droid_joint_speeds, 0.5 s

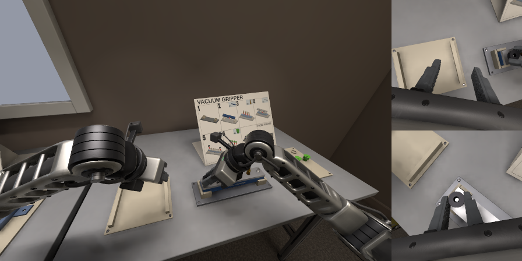R joints 37 35 -35 123 -119 88 -1, 421 -83 77, 29 49 -82, 85 -52 0, 25. L joints 67 34 -61 133 -126 103 66, 398 78 136, 50 -16 -85, -30 -95 0, 54. Torso joints 395. Base. Camera 130 -10 433, 86 -10 -50, -11 -99 0

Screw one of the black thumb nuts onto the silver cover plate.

[0.00, 0.00, 0.00, 0.00, -0.01, -0.01, -0.01, 0.67, 0.00, 0.00, 0.00, 0.00, 0.00, 0.00, 0.00, 0.51, 0.000, 0.000, 0.000, 0.000]
